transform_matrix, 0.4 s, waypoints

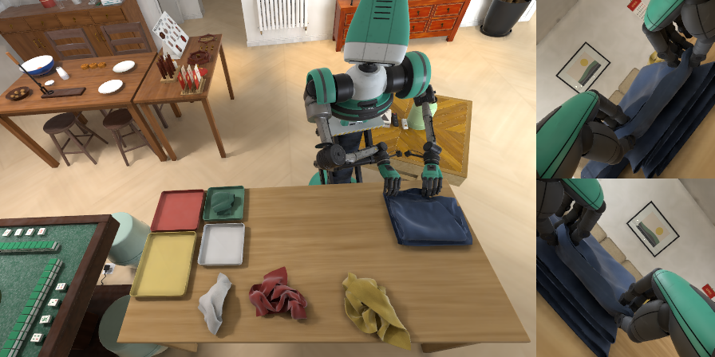R 383 64 52, 60 -15 -79, 80 11 59, 2, tips 16 39 123, 22 60 127, 4 54 124, -13 54 122, -29 56 110. L 419 208 52, 60 -15 -79, -63 51 -58, 1, tips 15 -40 123, 22 -56 126, 4 -55 125, -13 -54 122, -29 -57 110. Base. Camera 983 -530 1108, -62 3 -79, 17 98 -9
right matrix: -0.003 0.803 0.596 0.383 0.982 0.114 -0.148 0.064 -0.187 0.585 -0.789 0.052; gripper: 0.002; thumb: 0.016 0.039 0.123; index: 0.022 0.060 0.127; middle: 0.004 0.054 0.124; ring: -0.013 0.054 0.122; little: -0.029 0.056 0.110
left matrix: -0.490 -0.634 0.598 0.419 -0.847 0.509 -0.154 0.208 -0.207 -0.582 -0.787 0.052; gripper: 0.001; thumb: 0.015 -0.040 0.123; index: 0.022 -0.056 0.126; middle: 0.004 -0.055 0.125; ring: -0.013 -0.054 0.122; little: -0.029 -0.057 0.110
base: 0.000 0.000 0.000

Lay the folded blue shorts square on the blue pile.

right matrix: -0.009 0.808 0.590 0.383 0.983 0.115 -0.143 0.064 -0.184 0.578 -0.795 0.052; gripper: 0.035; thumb: 0.014 0.019 0.124; index: 0.021 0.069 0.125; middle: 0.004 0.069 0.125; ring: -0.012 0.069 0.121; little: -0.028 0.071 0.109
left matrix: -0.489 -0.640 0.592 0.420 -0.847 0.511 -0.148 0.207 -0.208 -0.574 -0.792 0.051; gripper: 0.035; thumb: 0.015 -0.021 0.124; index: 0.021 -0.069 0.125; middle: 0.005 -0.071 0.125; ring: -0.013 -0.068 0.122; little: -0.028 -0.070 0.109
base: 0.000 0.001 0.000
